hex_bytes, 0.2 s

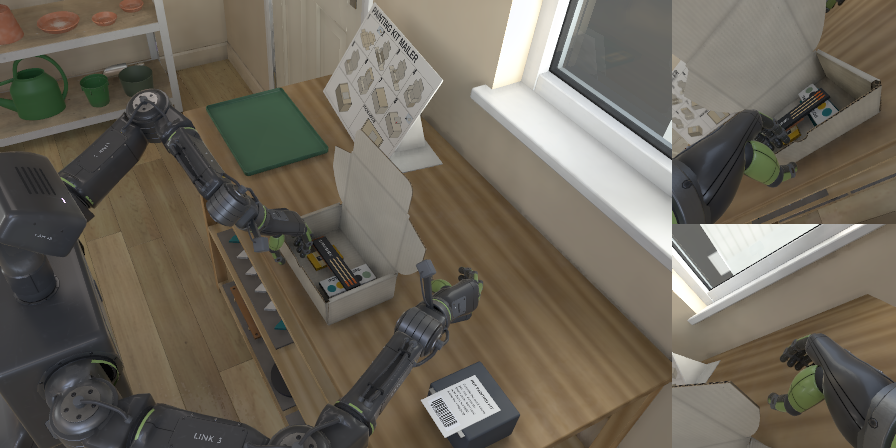R 236 920 778, -11 47 87, 99 1 12, 52, tips 15 13 124, 21 80 125, 4 80 125, -12 81 122, -27 83 109. L -73 982 880, 6 100 3, -88 7 -47, 31, tips 15 -24 124, 21 -70 126, 4 -70 125, -12 -71 122, -27 -73 109. Base. Camera 1843, 2 71 70, 100 -2 0

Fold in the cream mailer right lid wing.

81A7BC89080080080075C800800800800800800800800800800800800800800800800800800800800800AE0800800800800800800800800800800800800800800800800800800
